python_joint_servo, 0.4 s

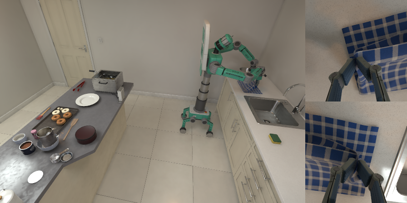R joints 83 21 98 77 -105 -89 55, 624 -131 106, 15 0 -99, 0 -100 0, 5. L joints 115 8 45 76 -61 -54 53, 624 107 107, 17 1 -99, 0 -100 -1, 4. Torso joints 400. Base. Camera -382 -2172 1107, -15 80 -58, 98 19 1
right.servo_j([1.457, 0.366, 1.704, 1.348, -1.826, -1.547, 0.967])
right.gripper.move(0.005)
left.servo_j([1.999, 0.133, 0.782, 1.330, -1.061, -0.949, 0.930])
left.gripper.move(0.004)
torso.move(0.400)
base.move(0.000, 0.000, 0.000)

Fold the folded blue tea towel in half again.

right.servo_j([1.438, 0.259, 1.673, 1.076, -1.789, -1.499, 0.810])
right.gripper.move(0.000)
left.servo_j([1.856, 0.075, 0.796, 1.079, -1.009, -1.012, 0.781])
left.gripper.move(0.006)
